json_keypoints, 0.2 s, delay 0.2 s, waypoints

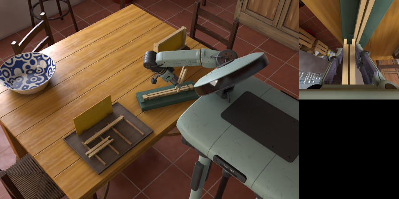R 570 -272 127, -29 -53 -80, 91 -41 -5, 33. Camera -221 766 1406, 47 -49 -74, -72 -70 1
{"arm": {"points": [604.3, -208.7, 222.6, 545.7, -260.9, 128.0, 594.1, -282.8, 125.1]}}

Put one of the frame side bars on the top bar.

{"arm": {"points": [605.4, -257.5, 187.2, 552.6, -334.7, 111.4, 570.5, -344.2, 111.3]}}
